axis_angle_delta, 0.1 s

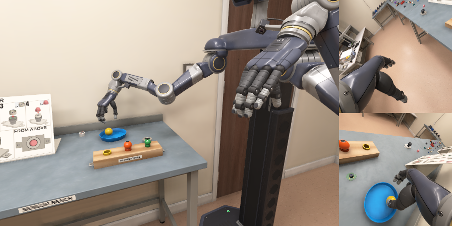R 610 -419 118, -6 3 -100, 91 42 -4, 57, tips 15 11 124, 24 82 125, 6 82 125, -10 40 66, -22 39 59. L 396 336 334, 0 0 -100, -100 0 0, 96, tips 15 12 123, 21 -106 124, 4 -106 125, -13 -107 122, -28 -104 102. Base. Camera 737 610 439, -41 -86 -29, -90 43 -2

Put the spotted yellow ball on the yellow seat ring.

right position: 0.2 -2.6 -0.6; rotation: -0.88 -0.46 -0.14 3.6; gripper: 5.6; thumb: 0.0 0.0 0.0; index: 0.0 0.0 0.0; middle: 0.0 0.0 0.0; ring: 0.0 0.0 0.0; little: 0.0 0.0 0.0
left position: 0.0 0.0 0.0
base: 0.0 0.0 0.0
